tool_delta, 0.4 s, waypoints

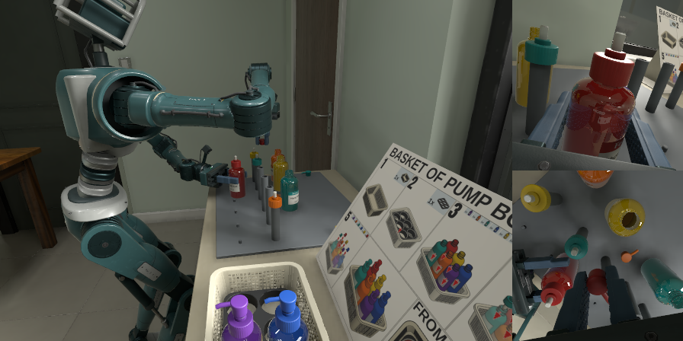R 11 231 925, 0 100 0, 96 0 -28, 19. L -70 346 901, 91 0 -42, -42 0 -91, 53. Base. Camera 1241, -1 34 94, 100 4 0

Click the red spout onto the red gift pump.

R476462499500500548482 L500500500500500500490
